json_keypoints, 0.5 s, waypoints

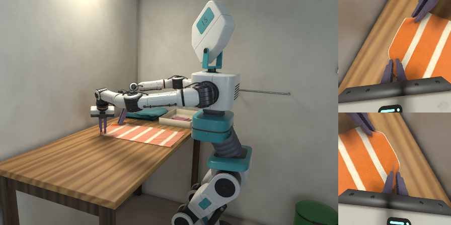R 682 -89 819, 23 31 -92, 82 -58 1, 11. L 677 105 819, 22 -31 -93, -82 -58 -1, 11. Base. Camera -223 1320 1290, 36 -91 -23, -93 -37 4
{"right": {"points": [654.7, -125.6, 929.5, 669.2, -79.7, 818.5, 694.5, -97.5, 818.7]}, "left": {"points": [649.8, 142.0, 929.7, 664.1, 96.5, 818.5, 689.3, 114.2, 818.8]}, "base": [0.0, 0.0, 0.000]}

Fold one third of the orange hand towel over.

{"right": {"points": [649.3, -121.5, 924.8, 664.8, -76.8, 813.7, 686.1, -91.6, 813.8]}, "left": {"points": [643.6, 136.8, 924.1, 659.2, 93.5, 812.5, 680.2, 108.4, 812.7]}, "base": [0.1, 0.0, 0.000]}
